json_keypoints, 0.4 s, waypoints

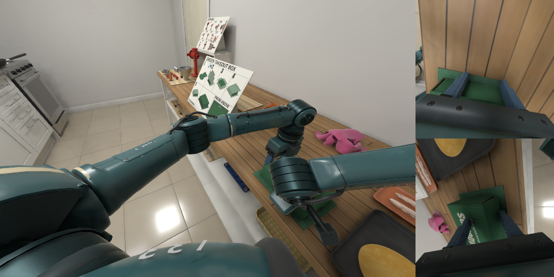R 380 -125 41, 44 -39 -81, -60 55 -58, 63. L 520 -65 15, 1 1 -100, 76 -65 0, 70. Base. Camera 105 34 413, 71 30 -64, 39 -92 0
{"right": {"points": [327.8, -78.3, 138.7, 405.1, -147.6, 65.5, 355.1, -102.1, 16.9]}, "left": {"points": [519.0, -66.0, 134.8, 553.8, -94.7, 14.9, 485.9, -35.8, 14.8]}, "base": [0.0, 0.0, 0.000]}

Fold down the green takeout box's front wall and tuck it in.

{"right": {"points": [331.8, -81.0, 141.6, 407.8, -149.4, 66.8, 358.4, -104.5, 20.0]}, "left": {"points": [518.8, -65.7, 125.9, 552.3, -95.2, 5.7, 484.0, -36.3, 6.1]}, "base": [-0.1, -0.2, -0.001]}
